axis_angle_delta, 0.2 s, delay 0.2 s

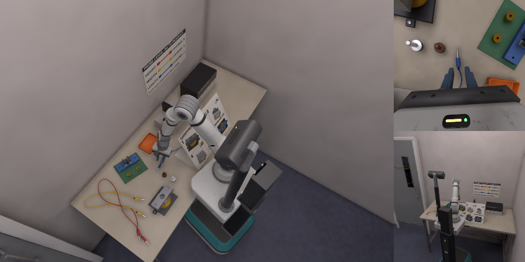R 412 210 61, -6 30 -95, 89 46 9, 26. Base. Camera -223 582 1592, 35 -38 -85, -70 -71 3

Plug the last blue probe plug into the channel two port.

position: -0.5 1.0 -4.2; rotation: 0.00 0.01 -1.00 1.5
base: 0.0 0.0 0.0
